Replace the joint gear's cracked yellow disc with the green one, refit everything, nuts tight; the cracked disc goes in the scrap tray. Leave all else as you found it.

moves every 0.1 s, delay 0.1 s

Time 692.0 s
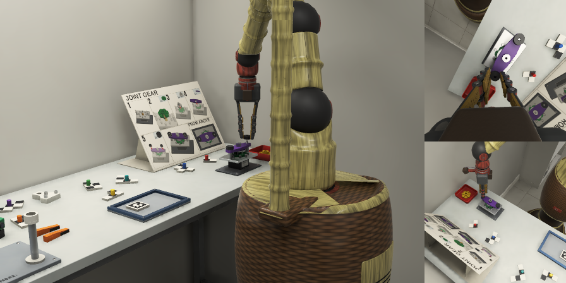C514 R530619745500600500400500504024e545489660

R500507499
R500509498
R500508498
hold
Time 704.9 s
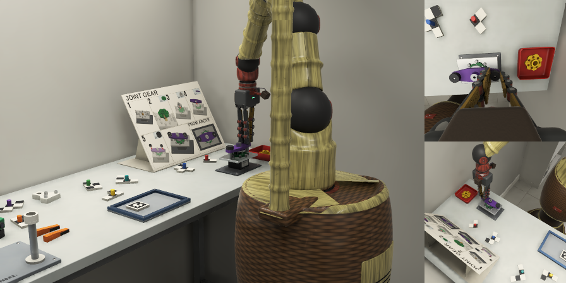C514 R530624745500600500577499564024e545491661

R500498499499557501500
R500498499500557501500
R500498499500557501500
R500498499500557501500
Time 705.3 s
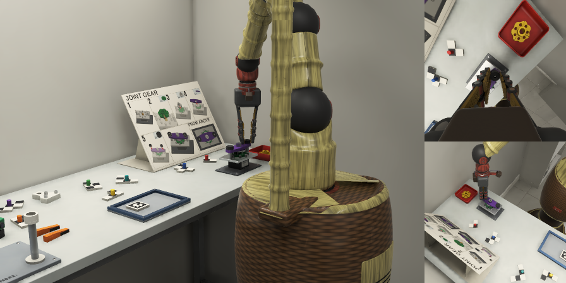C514 R530624745500600500599500486024e545491662

R500498499500557501500
R500498499500557501500
R500498499500557501500
R500498499500557500500
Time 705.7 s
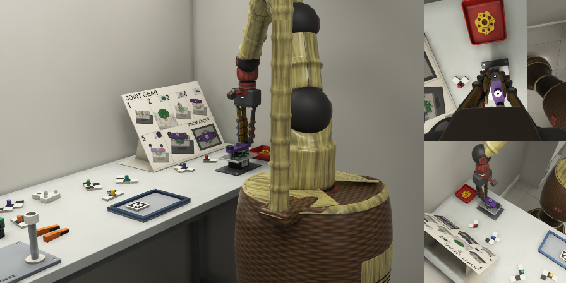C514 R530624745500600500556500417024e545491662

R501498499500557500500
R501498499500557500500
R501498499500557500500
R501498499500557500500
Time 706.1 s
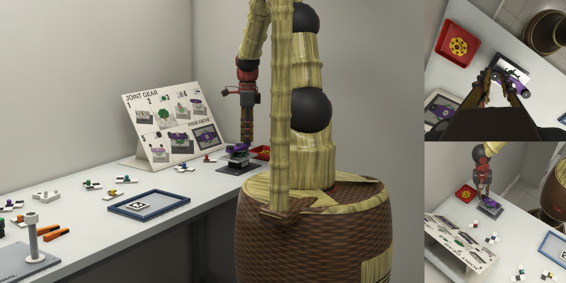C514 R530624745500600500486500401024e545491662

R501498499500557500510
R501498499499557500500
R501498499499553501500
R501498499500534500500
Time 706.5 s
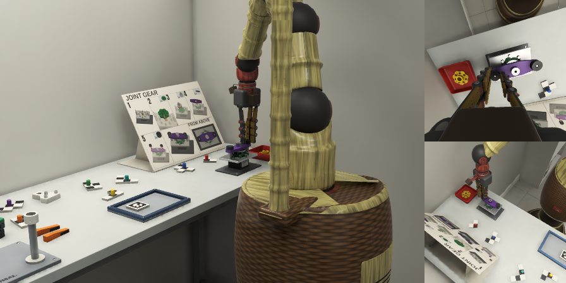C514 R530624745500600500412500452026e545491662

R501498498500513500500
hold
hold
hold
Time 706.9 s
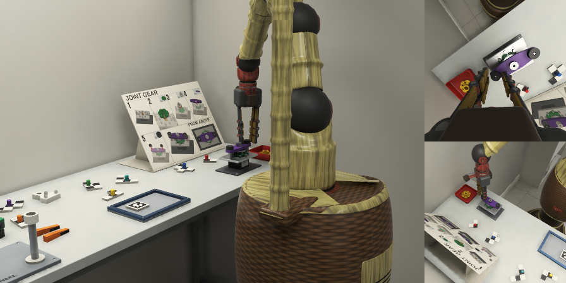C514 R530624745500600500407500462034e545491662

hold
R500499499501476500500
R500498499501453500500
R500498498500444500500
R500498498500444500500
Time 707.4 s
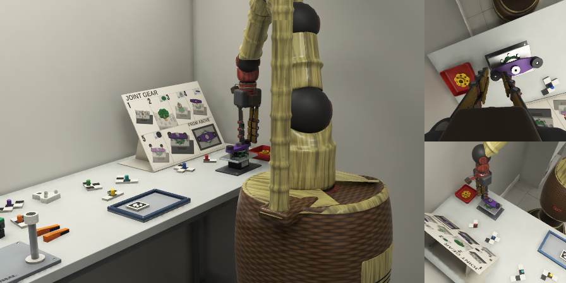C514 R530624745500600500432500427034e545491662

R500498499501443500500
R500498499501443500500
R501498498501443500500
R501498498500443500500
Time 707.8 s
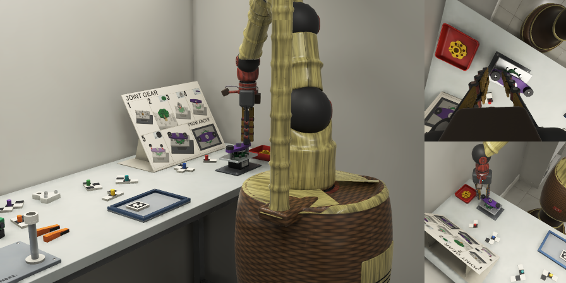C514 R530624745500600500509500400034e545491662

R500498499500443500500
R500498499501443500500
R500499499501443500500
R500498498501443500500
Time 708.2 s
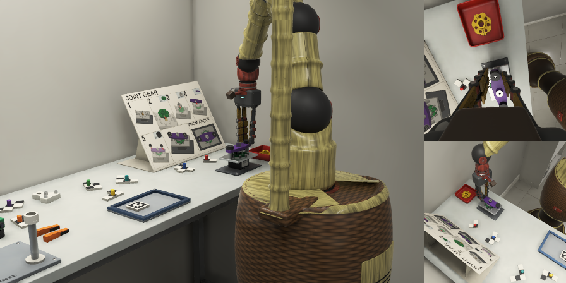C514 R530624745499600500580501440034e545491662

R500498498501443499500
R500498499501443499500
R500498499500443500500
R500498499500444500500
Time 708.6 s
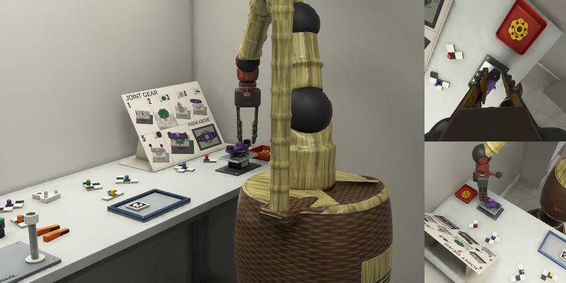C514 R530624745500600500598500519034e545491662

R501498499501444500500
R500498498501443500500
R500498498501443500500
R500498498500443499500
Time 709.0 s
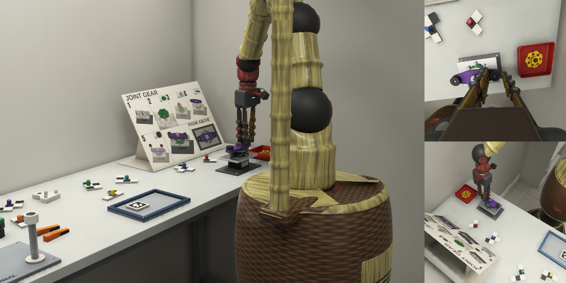C514 R530624745499600500552500586034e545491662

R500498499500443499500
R500498499501443500480
R500498499501443500500
R501498498501447500500
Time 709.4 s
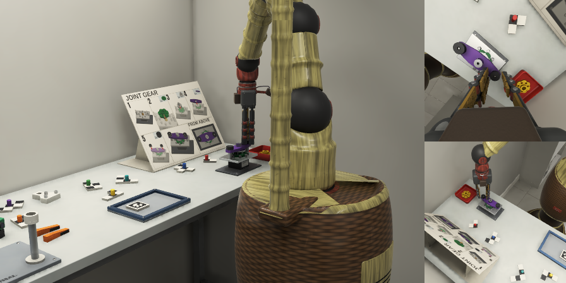C514 R530624745500600500481500598034e545491662

R500498498500467500500
R500498498500491500500
R500498498500521500500
R500498498500545500500
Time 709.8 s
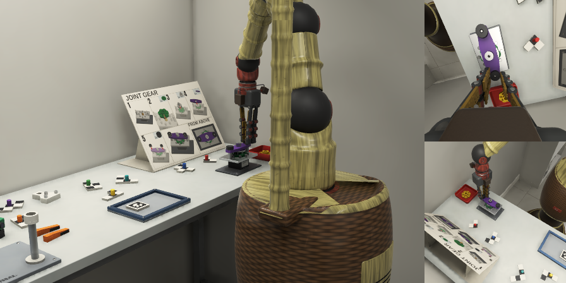C514 R530624745500600500440500580025e545491662

R500498498500555500500
R500498498500557501500
R500498498499557501500
R500498499499557501500
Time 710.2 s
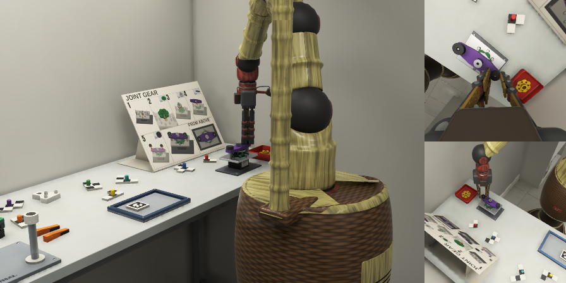C514 R530624745500600501515499599024e545491661

R500498499499557500500
R500498499499557500500
R500498499499557501500
R500498499500557501500
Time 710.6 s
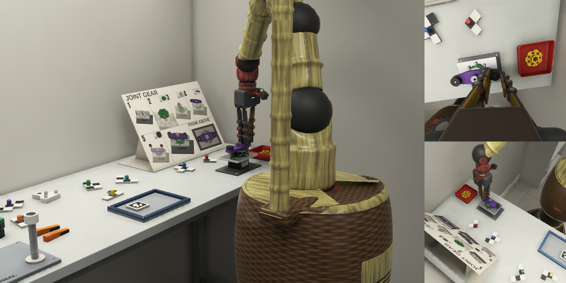C514 R530624745501600500577499564024e545491662

R500498499500557501500
R500498499500557501500
R500498499500557501500
R500498499500557501500
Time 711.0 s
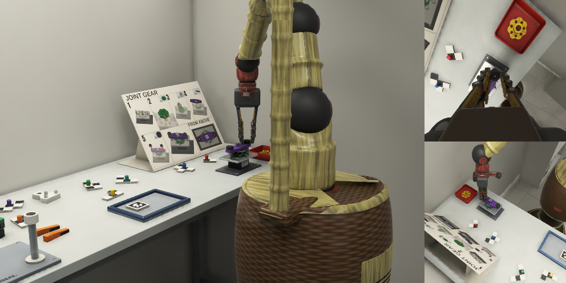C514 R530624744500600500597500475024e545491662

R500498499500557501500
R501498499500557501500
R501498499500557500500
R501498499500557500500
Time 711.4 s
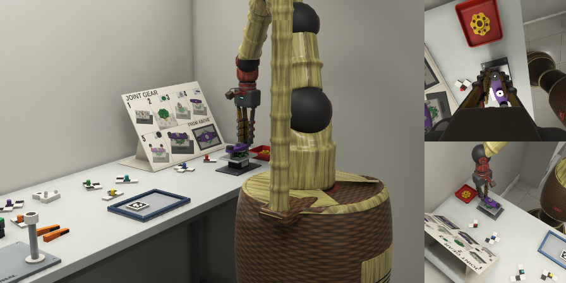C514 R530624744500600500555500417024e545491662

R501498499500557500500
R501498499500557500500
R500498499500558500500
R500498499500558500500
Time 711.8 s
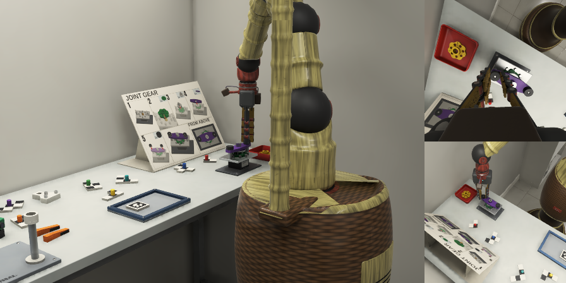C514 R530624745500600500466500406024e545491662

R501498499500558500500
R501498499500555500500
R501498498500536500500
R501498498500514500500
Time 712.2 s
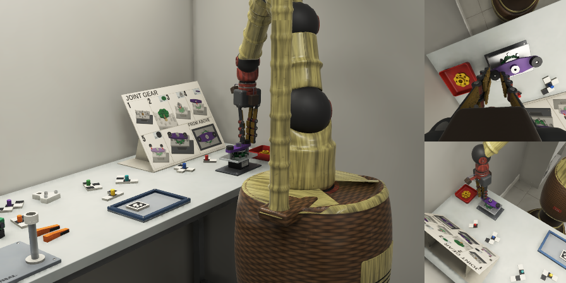C514 R530624745499600500410500457024e545491662

hold
hold
R501498499500501500511
hold
hold
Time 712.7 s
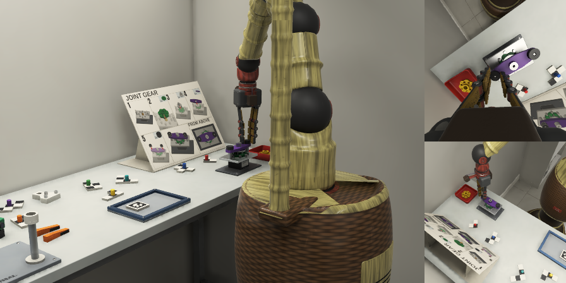C514 R530624745500600500408500461024e545491662

hold
hold
hold
R499494498500500500540
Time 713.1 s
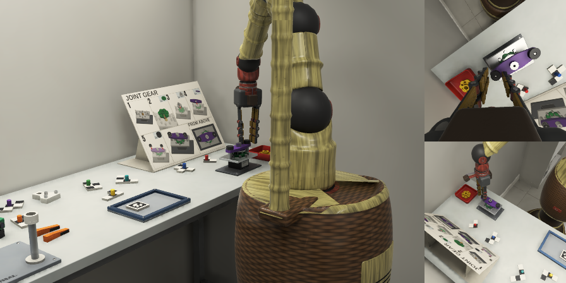C514 R530624745499600500408500462035e545491662

R500485498501500500540
R500472498503499500540
R500460497507498501540
R499452496511497502540
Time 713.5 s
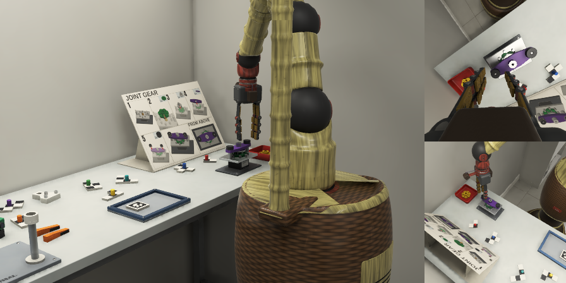C514 R530616745499600503408501461058e546485655

R499449493515496502538
R499451490517496502500
R498457487517496502500
R497465482518496502500
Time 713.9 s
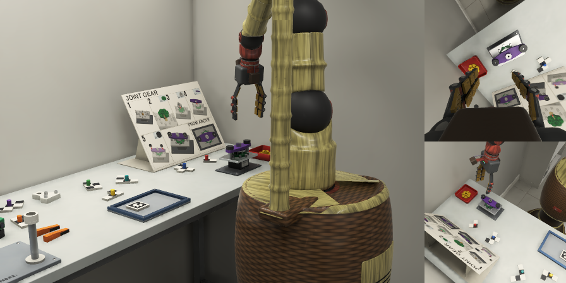C514 R529596742495597525410507457093e550472634

R495474476518496503500
R494483468517497503500
R494492462515497503500
R494498464512497503500
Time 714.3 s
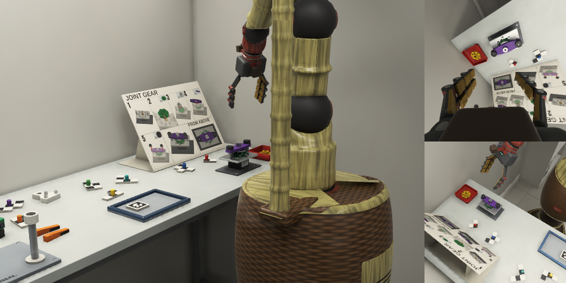C514 R527587731490587549412515454100e553467611

R495501472508498502500
R497502484
R499501494500500501500
hold
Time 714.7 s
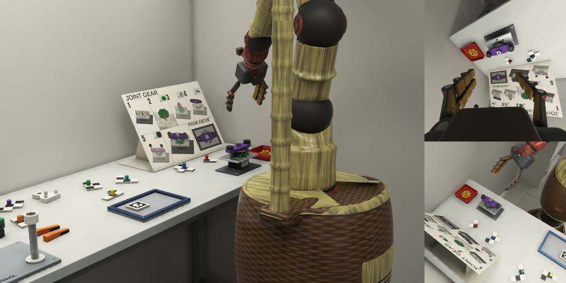C514 R525588721486581557413518454100e555466603

hold
R501498498
hold
hold
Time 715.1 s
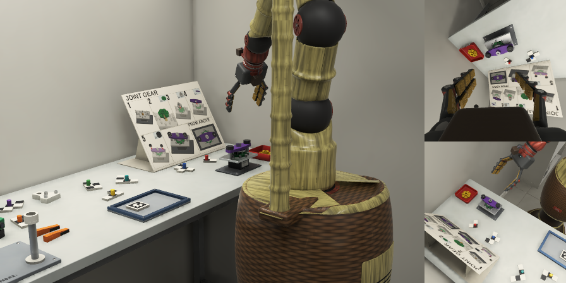C514 R525588721486581557413517454100e555466602

hold
hold
hold
hold
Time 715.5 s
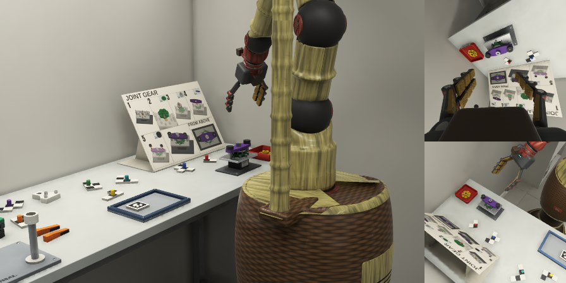C514 R525588721486581557413517454100e555466602

hold
hold
hold
hold
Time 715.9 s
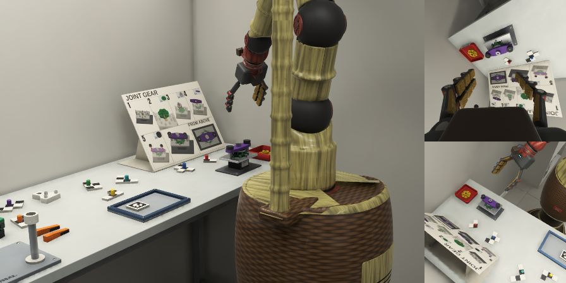C514 R525588721486581557413517454100e555466602

done
